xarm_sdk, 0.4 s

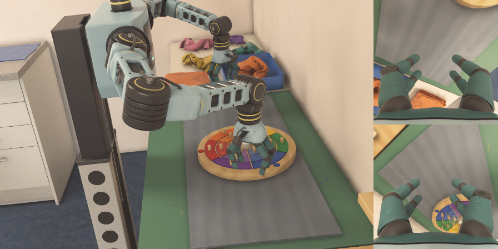R 371 -326 168, 0 0 -100, -84 54 0, 59, tips 19 -37 131, 19 38 131, -19 38 131, -19 -38 131. L 374 313 168, 0 0 -100, -87 -49 0, 60, tips 18 38 131, 19 -38 131, -19 -38 131, -19 37 131. Base. Camera 218 -1324 812, -1 89 -45, 99 -4 -10
right.set_servo_cartesian([371.1, -326.0, 168.2, 179.8, 0.0, -122.7])
right.set_gripper_position(450)
right.move_thumb(18.5, -37.4, 131.4)
right.move_index(18.6, 37.9, 130.9)
right.move_middle(-18.6, 37.7, 131.2)
right.move_ring(-18.6, -37.8, 131.1)
left.set_servo_cartesian([373.7, 312.8, 167.8, -179.8, -0.1, -60.7])
left.set_gripper_position(455)
left.move_thumb(18.4, 37.9, 130.8)
left.move_index(18.6, -38.1, 131.3)
left.move_middle(-18.6, -37.9, 130.8)
left.move_ring(-18.6, 37.5, 131.1)
base.move(0.0, 0.0, 0.0)

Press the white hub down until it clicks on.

finish()
